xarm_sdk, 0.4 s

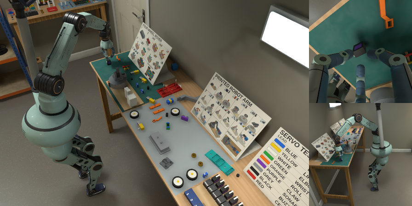R 441 381 921, -1 0 -100, 48 -88 0, 31, tips 0 -24 147, 20 11 146, -20 12 147. Base. Camera -24 -1212 2008, 34 63 -70, 88 -48 -1
arm.set_servo_cartesian([440.9, 380.7, 921.4, 180.0, 0.4, 28.8])
arm.set_gripper_position(183)
arm.move_thumb(0.0, -23.6, 146.9)
arm.move_index(20.4, 11.3, 146.2)
arm.move_middle(-19.8, 11.8, 146.6)
base.move(0.0, 0.0, 0.0)

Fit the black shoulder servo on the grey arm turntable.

arm.set_servo_cartesian([441.9, 381.1, 896.9, 179.9, 0.2, 27.9])
arm.set_gripper_position(185)
arm.move_thumb(0.0, -23.5, 146.4)
arm.move_index(20.7, 11.5, 146.3)
arm.move_middle(-20.0, 12.1, 146.7)
